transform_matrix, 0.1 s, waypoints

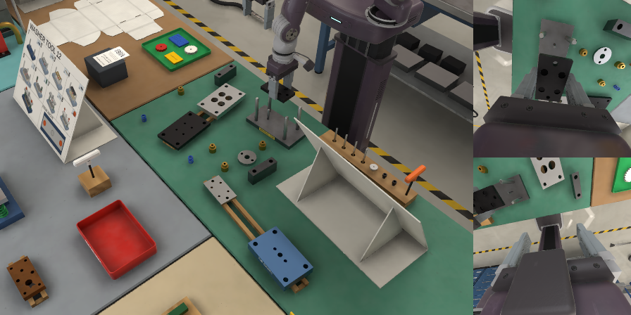R 334 -103 1152, 0 0 -100, 0 -100 0, 94. L 406 100 1019, 0 0 -100, 99 11 0, 56. Base. Camera 1239 919 1974, -42 -53 -74, -78 62 0
right matrix: 1.000 0.000 -0.002 0.334 0.000 -1.000 0.000 -0.103 -0.002 0.000 -1.000 1.152; gripper: 0.094
left matrix: -0.106 0.994 0.002 0.406 0.994 0.106 0.001 0.100 0.000 0.002 -1.000 1.019; gripper: 0.056
base: 0.000 0.000 0.000

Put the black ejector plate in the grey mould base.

right matrix: 1.000 0.000 -0.001 0.333 0.000 -1.000 0.000 -0.103 -0.001 0.000 -1.000 1.153
left matrix: -0.108 0.994 0.002 0.405 0.994 0.108 -0.001 0.100 -0.001 0.002 -1.000 1.021; gripper: 0.046
base: 0.000 0.000 0.001
